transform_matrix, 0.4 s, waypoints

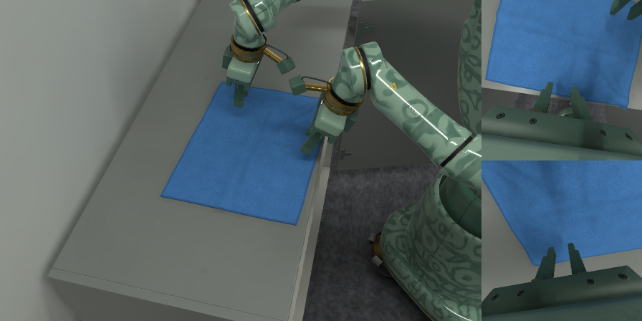R 556 -351 916, 11 -13 -99, 73 68 -1, 25. L 502 -175 906, 25 -28 -93, -74 -67 1, 35. Camera 914 337 1613, -29 -58 -76, -86 50 -6
right matrix: -0.671 0.734 0.110 0.556 0.722 0.680 -0.130 -0.351 -0.170 -0.008 -0.985 0.916; gripper: 0.025
left matrix: 0.624 -0.741 0.249 0.502 -0.684 -0.672 -0.284 -0.175 0.378 0.007 -0.926 0.906; gripper: 0.035

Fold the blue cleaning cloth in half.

right matrix: -0.654 0.735 0.180 0.656 0.707 0.678 -0.198 -0.348 -0.268 -0.002 -0.963 0.917; gripper: 0.032
left matrix: 0.624 -0.741 0.248 0.493 -0.685 -0.672 -0.283 -0.173 0.377 0.007 -0.926 0.906
